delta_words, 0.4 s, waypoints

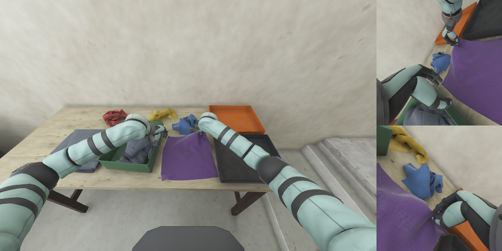R 75 553 501, 0 100 0, 0 0 100, 0, tips 13 33 102, 18 45 104, 3 46 104. L -131 484 391, 0 100 0, -42 0 -91, 42, tips 13 -12 104, 18 -67 105, 4 -67 105. Base. Head 0 40. Camera 1428, 0 70 71, 100 0 0

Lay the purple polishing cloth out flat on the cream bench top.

R right 5 up 4 near 33 ccw 26t501502500i500498499m500500500 L right 8 down 9 near 4 cw 4 open 1t500500501i500500500 B500500500
